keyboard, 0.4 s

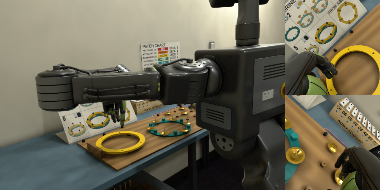R 217 373 1216, 1 100 0, -71 1 70, 29, tips 16 16 107, 16 77 108, 7 43 74, -10 41 65, -22 40 59. L -117 297 863, 0 100 0, 51 0 -86, 37, tips 15 -21 124, 24 -73 125, 7 -73 125, -10 -40 66, -21 -39 60. Base. Camera 439, -2 22 98, 100 7 0

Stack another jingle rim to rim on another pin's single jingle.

R> d7 f33 w59 e2 x1 ring 0 -1 0 little 1 -1 1
